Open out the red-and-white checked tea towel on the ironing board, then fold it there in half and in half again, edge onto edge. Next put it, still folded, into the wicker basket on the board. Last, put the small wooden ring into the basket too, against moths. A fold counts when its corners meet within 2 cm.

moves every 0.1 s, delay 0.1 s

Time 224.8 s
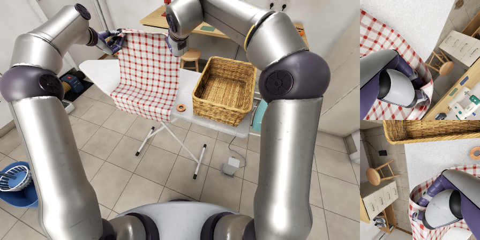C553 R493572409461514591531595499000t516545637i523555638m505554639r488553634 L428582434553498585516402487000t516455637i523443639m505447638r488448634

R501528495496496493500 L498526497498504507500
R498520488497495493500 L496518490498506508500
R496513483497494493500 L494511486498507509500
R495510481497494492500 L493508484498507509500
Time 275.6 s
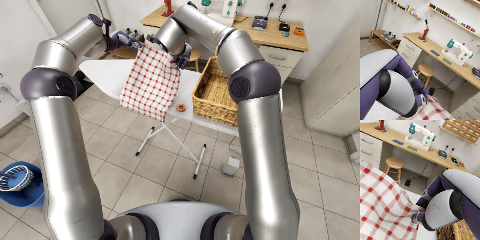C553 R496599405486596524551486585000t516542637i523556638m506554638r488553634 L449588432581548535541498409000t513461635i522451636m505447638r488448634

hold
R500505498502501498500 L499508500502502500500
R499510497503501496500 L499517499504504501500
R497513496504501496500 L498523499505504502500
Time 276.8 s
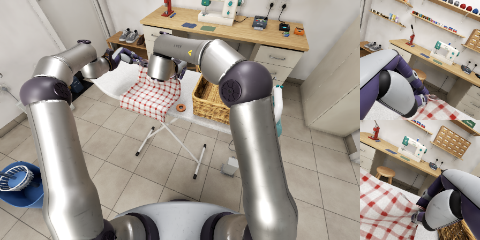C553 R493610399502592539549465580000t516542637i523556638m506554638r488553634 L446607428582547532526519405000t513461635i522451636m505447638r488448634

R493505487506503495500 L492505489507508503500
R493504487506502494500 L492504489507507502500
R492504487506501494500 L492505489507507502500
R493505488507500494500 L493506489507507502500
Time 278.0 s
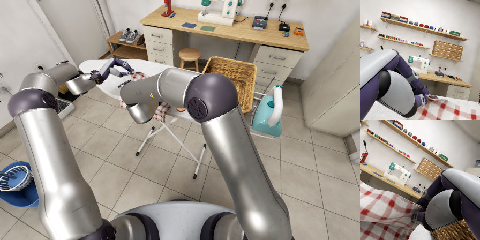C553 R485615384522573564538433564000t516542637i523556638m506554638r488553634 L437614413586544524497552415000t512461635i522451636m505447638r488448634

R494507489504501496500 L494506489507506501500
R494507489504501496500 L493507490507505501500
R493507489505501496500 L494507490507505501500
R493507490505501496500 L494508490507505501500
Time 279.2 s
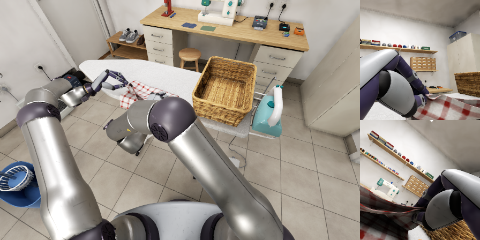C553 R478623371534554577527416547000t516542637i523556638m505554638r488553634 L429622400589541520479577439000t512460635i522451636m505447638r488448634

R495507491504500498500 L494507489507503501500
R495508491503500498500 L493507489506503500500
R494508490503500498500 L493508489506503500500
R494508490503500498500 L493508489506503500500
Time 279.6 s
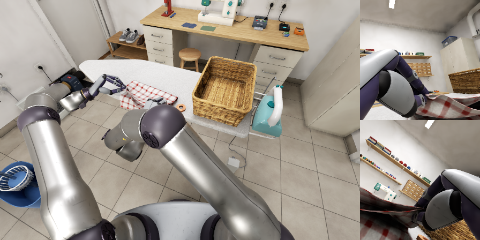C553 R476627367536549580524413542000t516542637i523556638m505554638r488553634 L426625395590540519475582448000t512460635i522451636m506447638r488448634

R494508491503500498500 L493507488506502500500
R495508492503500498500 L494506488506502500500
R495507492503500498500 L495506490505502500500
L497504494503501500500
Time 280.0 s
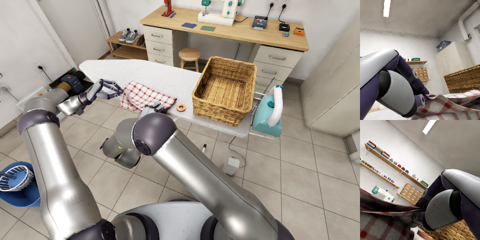C553 R473630363537544582522410538000t516542637i523556638m505554638r488553634 L424628390590538520474586457000t512460635i522451636m506447638r488448634

R499501498
hold
hold
hold
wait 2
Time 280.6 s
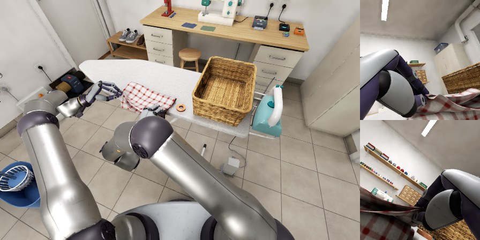C553 R473630362537543582521410537000t516542637i523556638m506554638r488553634 L423629389590538520473587458000t512460635i522451636m506447638r488448634

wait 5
R498502496501500500500 L497502497502501500500
R497504493501500499500 L495504493503501500500
R496504491 L494505492503501500500
R496504491 L495503492503501499500
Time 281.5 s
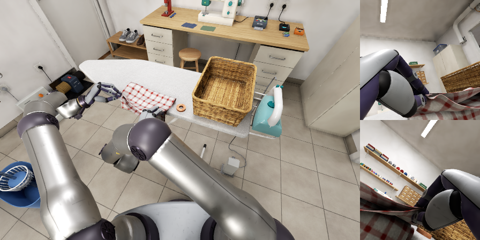C553 R472632360538542583520409537000t516542637i523556638m506554638r488553634 L421630387591537521473588461000t512460635i522451636m506447638r488448634

R496504491501500499500 L495504492503501499500
R496504492 L495504493503501499500
R498502495 L497503496
hold
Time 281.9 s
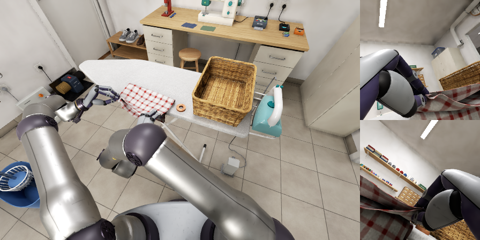C553 R470633357538541583519409536000t516542637i523556638m506554638r488553634 L420631384591535521474590465000t512460635i522451636m505447638r488448634

R500500500
hold
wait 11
Rt505539480i498474487m500490494r500501500
Rt503520491i499492496m500505499r499511502
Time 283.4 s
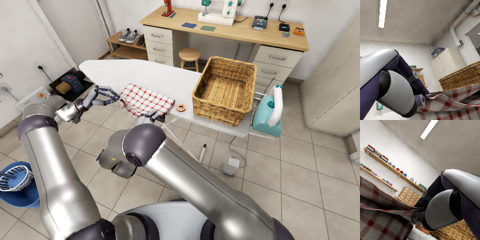C553 R470633357538541583519409536000t516542637i523556638m506554638r488553634 L420631384591535521474590465000t512460635i522451636m506447638r488448634

Rt501488500i502520501m500528502r497530502
Rt500468500i503536500m500533501r497538500
Rt500461500i503535499m500531499r498526498
Rt500476499i502519498m500516498r499513498
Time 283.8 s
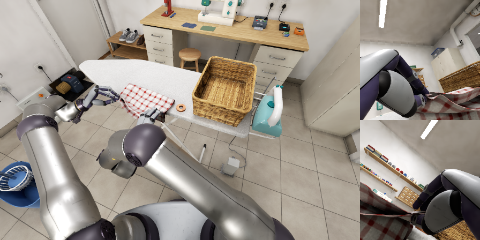C553 R470633357538541583519409536043t517523638i525583640m506583639r485587635 L420631384591535521474590465000t512460635i522451636m506447638r488448634

Rt500493499
Rm500501500
hold
hold
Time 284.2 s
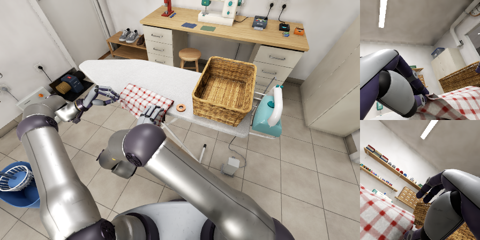C553 R470633357538541583519409536068t516509636i526594638m505594637r484594634 L420631384591535521474590465000t512460635i522451636m506447638r488448634

hold
R501501499
R502503499499499501500
R503504498
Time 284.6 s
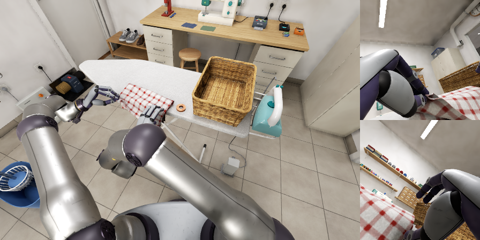C553 R470633356538541583519409536068t516509636i526594638m506594638r484594634 L420631384591535521474590465000t512460635i522451636m506447638r488448634

R505504497499499501500
R510505494498497501500
R515507491498495502500
R517507489498495503500
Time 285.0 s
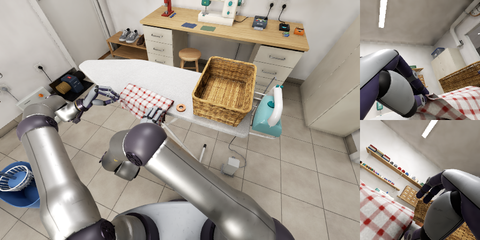C553 R474635354534543584520410539068t516509636i526594638m505594638r484594634 L420631384591535521474590465000t512460635i522451636m505447638r488448634

R517507489498495504500
R515506491499495505500
R512505493501495508500
R510505494502496512500
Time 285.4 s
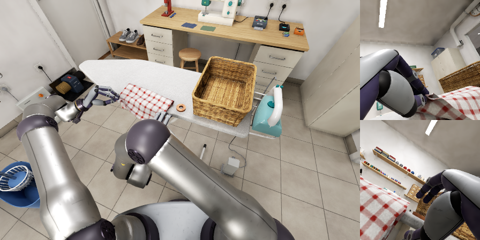C553 R480638350523547585523412542068t516509636i526594638m505594638r484594634 L420631384591535521474590465000t512460635i522451636m505447638r488448634

R508506494502496515500
R508506494502496517500
R508506495503496517500
R508505495503496517500
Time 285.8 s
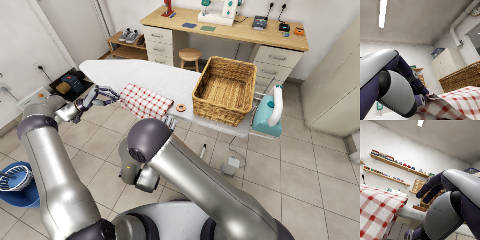C553 R483641348507547588540418541068t516509636i526594638m505594638r484594634 L420631384591535521474590465000t512460635i522451636m505447638r488448634

R508506495502496517500
R507506495502497517500
R507506495502497517500
R507506494502497517500
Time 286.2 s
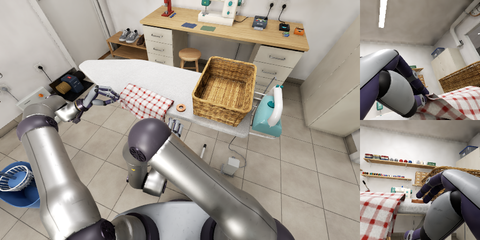C553 R485643346490543590557429541068t516509636i526594638m505594638r484594634 L420631384591535521474590465000t512460635i522451636m506447638r488448634

R507506495501497517500
R506507499500495516500
R506507502499492515500
R506508503497491515500
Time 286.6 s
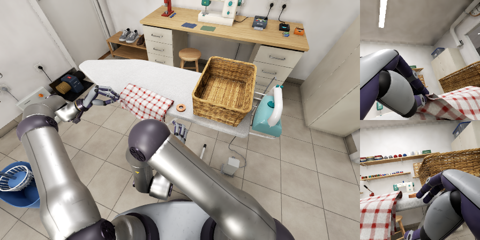C553 R488646344473537589570444545068t516509636i526594638m506594638r484594634 L420631384591535521474590465000t512460635i522451636m506447638r488448634

R505508503496492515500
R504507504496493515500
R505507504496493516500
R504507503496494516500
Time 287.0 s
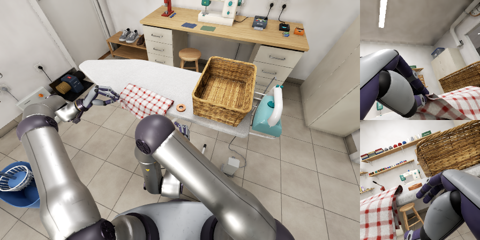C553 R489649346454533583575464556068t516509636i526594638m506594638r484594634 L420631384591535521474590465000t512460635i522451636m505447638r488448634

R504507503495495516500
R504507504494496516500
R504507504494496516500
R503506504495497515500
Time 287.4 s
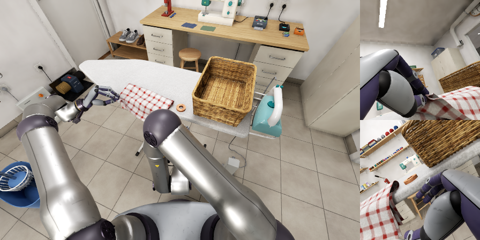C553 R490652347441526576576487563068t516509636i526594638m505594638r484594634 L420631384591535521474590465000t512460635i522451636m506447638r488448634

R503505504495497513500
R502503506494497511500
R501501508493497509500
R500500509493497508500
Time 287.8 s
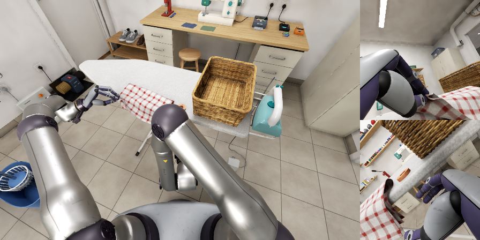C553 R491653349433520571574507567068t516509636i526594638m506594638r484594634 L420631384591535521474590465000t512460635i522451636m506447638r488448634

R500500509494497508500
R501501510494497508500
R501501510494496508500
R501501510494496508500
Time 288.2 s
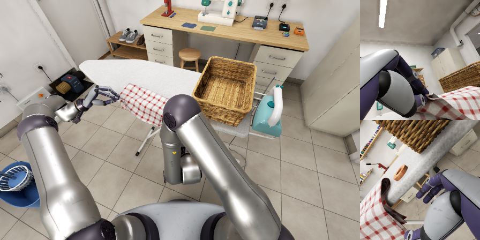C553 R491653353427518566569522569068t516509636i526594638m506594638r484594634 L420631384591535521474590465000t512460635i522451636m505447638r488448634

R501501509494497508500
R501500509494498507500
R501500507495498505500
R501500504
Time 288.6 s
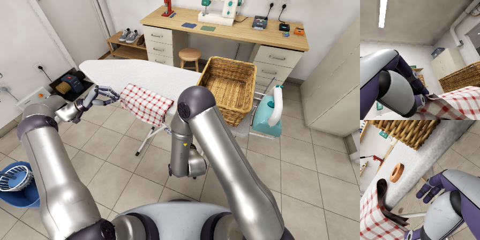C553 R491653357423515562562536570068t516509636i526594638m506594638r484594634 L420631384591535521474590465000t512460635i522451636m505447638r488448634

hold
hold
R495502500502499499500t500502500i500498500m500499500r500499500
R489504499503498498500t500508500i499493500m500493500r501493500
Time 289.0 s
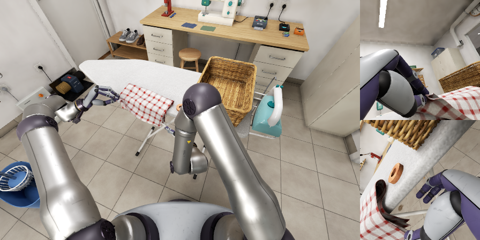C553 R491654358422515561561537570068t517509636i526594638m506594638r484594634 L420631384591535521474590465000t512460635i522451636m505447638r488448634

R487505499503498498500t500513500i499488500m500488500r501488500
R488505499503498498500t500512500i499488500m500488500r501488500
R488505499503498498500t500510500i499488500m500488500r501488500
R488505498503498498500t500508500i500496500m500495500r501494500
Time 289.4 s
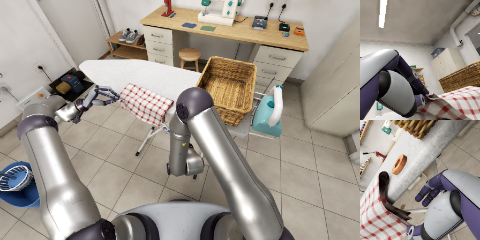C553 R485656357421514559560531573042t517522637i525581638m506581638r486581634 L420631384591535521474590465000t512460635i522451636m505447638r488448634

R488505498503499498500t500502500i500496500m500496500r500496500
R489504499503499498500t500502500m500498500
R493502500502499498500t500502500i500497500
Rt501512498i499493499m500496499
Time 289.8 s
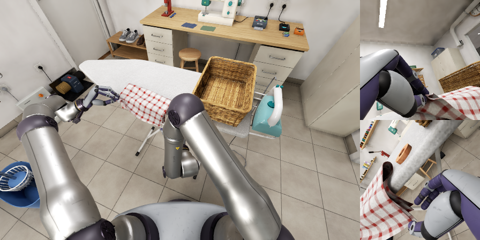C553 R480658357420514558560526576032t517527637i525575638m505575638r486576634 L420631384591535521474590465000t512460635i522451636m505447638r488448634

Rt500502500i500499500m500499500
Rt500498500m500501500
Rt499495501
hold
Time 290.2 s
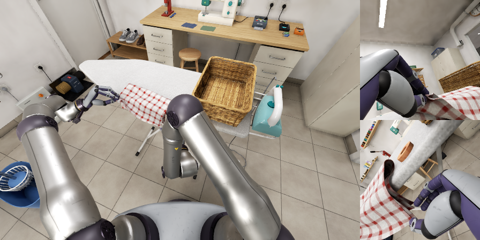C553 R480658357420515558560526576027t517530636i524573638m505574637r486576634 L420631384591535521474590465000t512460635i522451636m506447638r488448634

R499501500i500501500
R497503502
R494504504
R492504504
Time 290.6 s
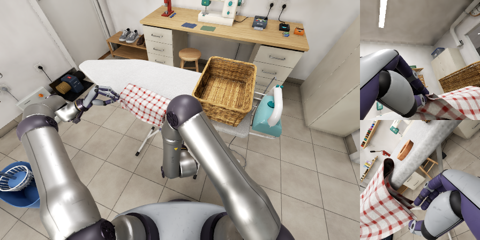C553 R479659358420515558560526576030t516528637i525575638m506575638r486576634 L420631384591535521474590465000t512460635i522451636m506447638r488448634

R491504504
R491503504
R491501504
R491500504
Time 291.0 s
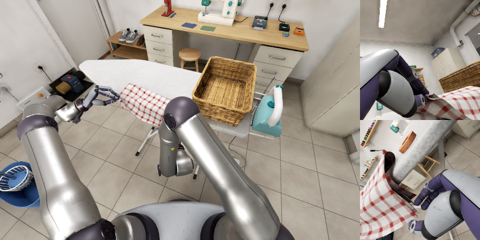C553 R475660359420514558560526576030t516528637i525575638m505575638r486576634 L420631384591535521474590465000t512460635i522451636m505447638r488448634

R491500504
R490499503
R490498502
R490497501
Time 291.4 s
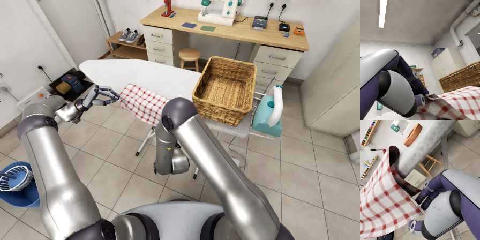C553 R471659361420515558560526576030t516528637i525575638m506575638r486576634 L420631384591535521474590465000t512460635i522451636m506447638r488448634

R490497501
R490497500
R491497500
R494498500
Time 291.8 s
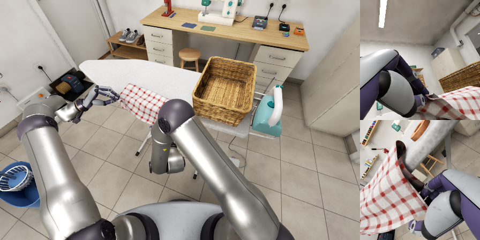C553 R466658361420515558560526576030t516528637i525575638m505575638r486576634 L420631384591535521474590465000t512460635i522451636m506447638r488448634

hold
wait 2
Rt500504500i500497500m500497500r500496500
Rt500505500i500496500m500496500r501494500
Rt500505500i500496500m500496500
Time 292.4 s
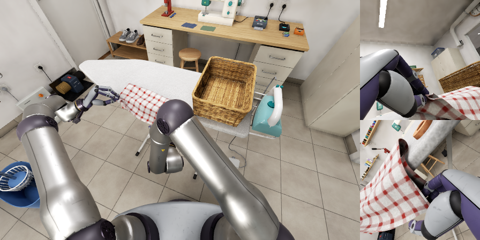C553 R466658361420515558560526576026t516530637i524573638m505573638r486573634 L420631384591535521474590465000t512460635i522451636m505447638r488448634

Rt500504500i500496500m500496500r501494500
Rt500504500i500496500m500496500r501494500
Rt500504500i500496500m500496500r501494500
Rt500504500i500496500m500496500r501494500
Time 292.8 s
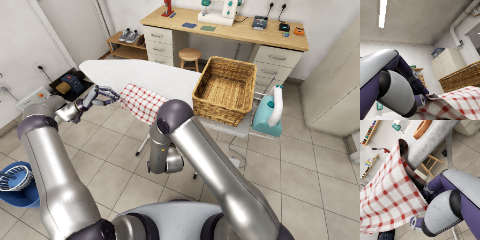C553 R466658361420515558560526576016t517536637i524568638m506568638r487565634 L420631384591535521474590465000t512460635i522451636m506447638r488448634

Rt500504500i500496500m500496500r501494500
Rt500504500i500496500m500496500r501494500
Rt500504500i500496500m500496500r501494500
Rt500505500i500495500m500496500r501494500
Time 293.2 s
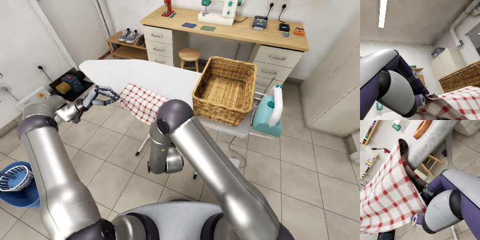C553 R466658361420515558560526576006t517541637i523563638m505563638r488558634 L420631384591535521474590465000t512460635i522451636m506447638r488448634

Rt500505500i500495500m500496500
Rt500505500i500495500m500495500
Rt500507499i499494499m500495500
Rt500503499i499492499m500494500
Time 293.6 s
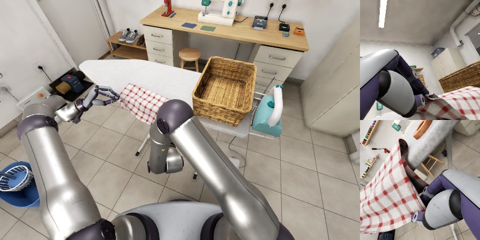C553 R466658361420515558560526576001t517542638i523560639m506559638r488553634 L420631384591535521474590465000t512460635i522451636m505447638r488448634

Ri500496499m500493499
Rt501515495i499491497m500495497
Rt503532488i499483493m500492495
Rt505545478i498475488m500489493
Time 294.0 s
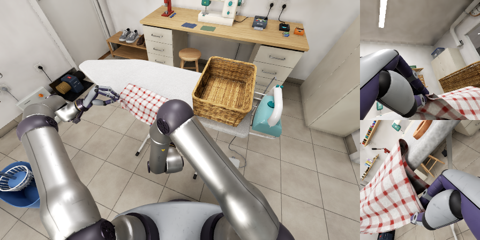C553 R466658361420515558560526576000t517541638i523558639m505557639r488553634 L420631384591535521474590465000t512460635i522451636m506447638r488448634

Rt506547476i498473487m500486492
hold
hold
Ri498472486
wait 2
R500495498497501502500m500484491
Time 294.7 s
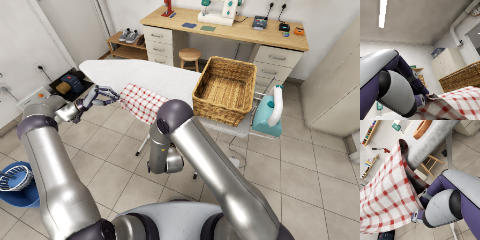C553 R466658361420515558560526576000t517543638i523559639m506559639r488553634 L420631384591535521474590465000t512460635i522451636m506447638r488448634

R500489496493502503500 L500499500
R500484495490504504500 L500499500499500500500
R501483495488505506500t506546475 L500499501
R501482494488505507500 L501499501499501500500
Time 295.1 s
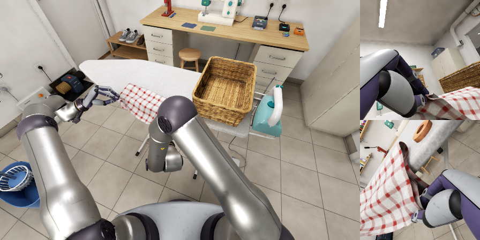C553 R466653359422517560561537570000t517543638i523559639m505559639r488553634 L420631384591535520474590464000t512460635i522451636m506447638r488448634

R500482494488505508500
R500483495489505508500 L501499501499500499500
R502481496489506507500 L501497502498499499500
R505474501490508503500 L503494505495499500500
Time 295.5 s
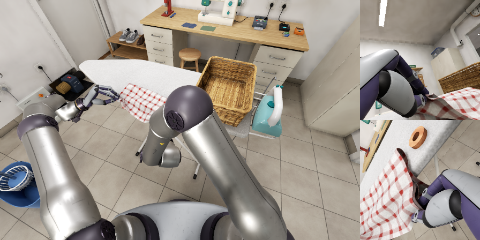C553 R467646357425518563561555557000t516544638i523558639m506560640r488553634 L420630385592534519474589463000t512460635i522451636m505447638r488448634

R505467506491510501500 L505490507493498500500
R507468508491510501500 L505488509492497500500
R501498500500501501500 L497504497503501500500
hold
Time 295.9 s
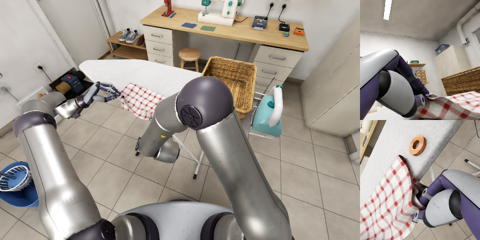C553 R468641357428521566563560550000t515544638i523558639m506560639r488553634 L422626387591536518475586455000t512460635i522451636m505447638r488448634

hold
Rt508545476
R500501501
hold
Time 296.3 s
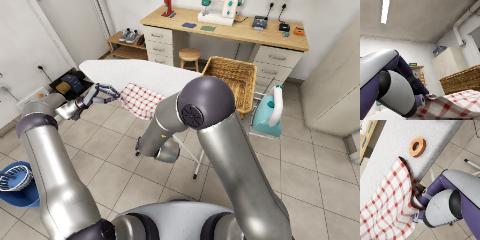C553 R468641357428521566563560550000t514544638i523557639m505560639r488553634 L421629386592535519475588460000t512460635i522451636m505447638r488448634

hold
hold
hold
hold
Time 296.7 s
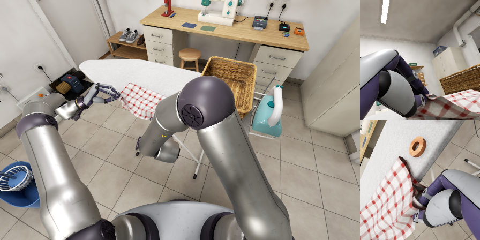C553 R468641358428520566563560550000t514545638i523557639m506559639r488553634 L421629386592535519475588460000t512460635i522451636m506447638r488448634

hold
hold
hold
hold
